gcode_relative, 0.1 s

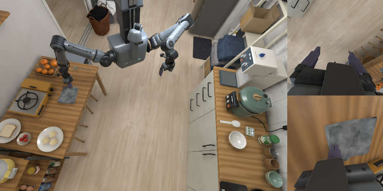R -68 -652 29, 33 -17 -93, 82 -43 37, 1. L 370 170 386, 0 0 -100, 0 -100 0, 94. Base. Camera 833 -358 1342, -33 25 -91, 46 89 7

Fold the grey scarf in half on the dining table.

T1 G91 G1 X-2.4 Y0.6 Z-0.3 A0.0 B0.0 C0.0 S0.0
